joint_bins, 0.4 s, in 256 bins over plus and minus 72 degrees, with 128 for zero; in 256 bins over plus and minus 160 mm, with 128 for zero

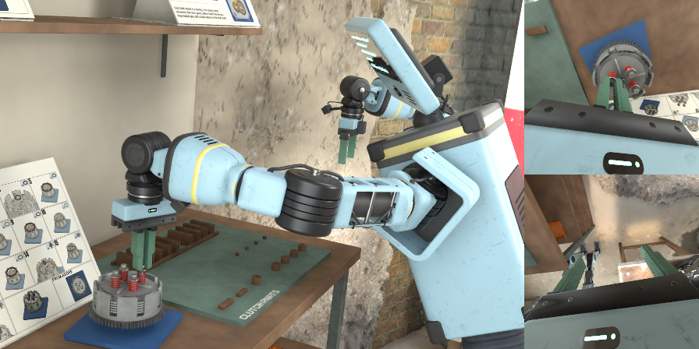R joints 138 70 -91 115 -74 104 -140, 417 -358 191, 0 0 -100, 11 -99 0, 100. L joints 145 76 -113 79 -84 96 161, 469 589 130, 0 0 -100, 35 94 0, 9. Torso joints 410. Base. Camera -226 1566 602, 42 -88 -24, -89 -45 9

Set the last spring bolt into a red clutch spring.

128 128 128 128 128 128 128 232 128 128 128 128 128 128 128 0 128 128 128 128
